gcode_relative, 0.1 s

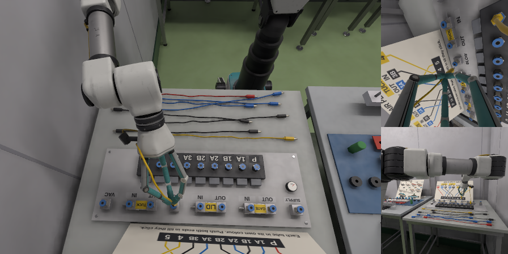R 703 -436 118, 65 13 -75, -54 77 -33, 0, tips 0 -4 199, 3 4 200, -5 4 200. Base. Camera 762 -381 654, -43 0 -90, 3 100 -1

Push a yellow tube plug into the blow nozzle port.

G91 G1 X0.0 Y-0.3 Z-1.0 A-0.9 B-0.1 C0.0 S3.3
